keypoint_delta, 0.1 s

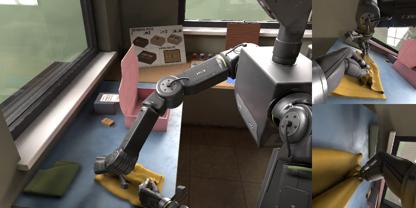R -196 714 680, 7 73 68, -99 12 -2, 0, tips 13 30 105, 15 43 106, 4 43 106, -11 38 102, -23 40 92. L -36 703 604, -8 30 95, 99 15 3, 0, tips 11 -30 105, 18 -41 105, 4 -44 106, -11 -38 102, -23 -40 92. Base. Camera 753, -1 52 85, 100 1 0

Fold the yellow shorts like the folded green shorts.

R500502498494500501503498501t503527489i501486494m500492496r500500500l500500500 L501504496499496502499496501t503480493i498512495m499507496r500500500l500500500 B500500500
